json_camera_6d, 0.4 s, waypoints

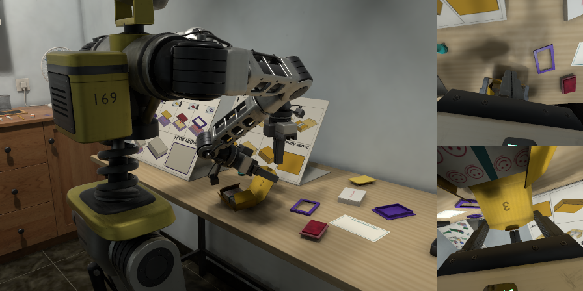R 136 81 1112, 80 38 47, -40 -24 88, 95. L 179 43 1121, 0 96 28, 40 25 -88, 1. Base. Camera 461, -1 -96 -27
{"right": {"position": [0.136, 0.081, 1.112], "rotation": [-0.452, 0.891, 0.039, -0.400, -0.242, 0.884], "gripper": 0.095}, "left": {"position": [0.179, 0.043, 1.121], "rotation": [0.916, -0.114, 0.384, 0.401, 0.251, -0.881], "gripper": 0.001}, "base": [0.000, 0.000, 0.000]}

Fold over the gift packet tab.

{"right": {"position": [0.136, 0.081, 1.112], "rotation": [-0.451, 0.892, 0.039, -0.400, -0.242, 0.884], "gripper": 0.093}, "left": {"position": [0.175, 0.051, 1.123], "rotation": [0.916, -0.111, 0.385, 0.400, 0.244, -0.883], "gripper": 0.005}, "base": [0.000, 0.000, 0.000]}
